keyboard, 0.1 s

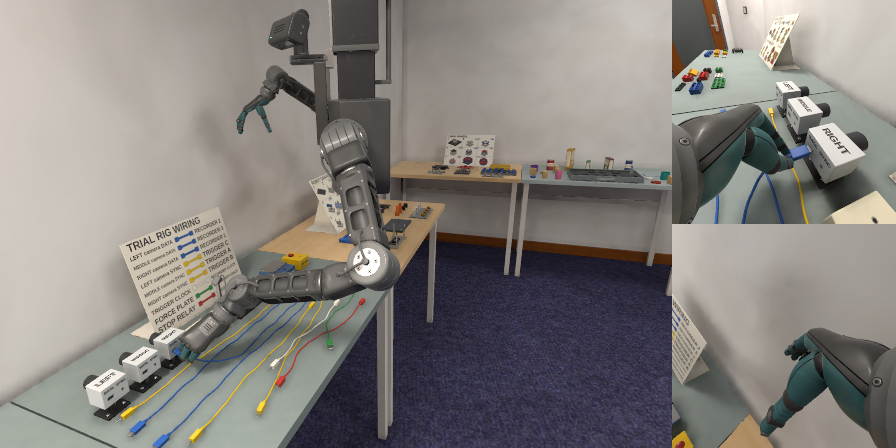R -327 130 1664, 0 100 0, -100 0 3, 96, tips 15 -12 123, 21 106 124, 4 106 125, -13 107 122. L -409 625 907, -50 82 27, 46 -1 89, 0, tips 15 -37 125, 16 -56 127, 6 -43 74, -10 -40 66. Base. Camera 681, -1 30 95, 100 4 0

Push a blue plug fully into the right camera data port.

L> a2 f1 w2 thumb 1 -4 -2 index 1 6 -3 middle 0 0 -1 ring 0 -1 -1
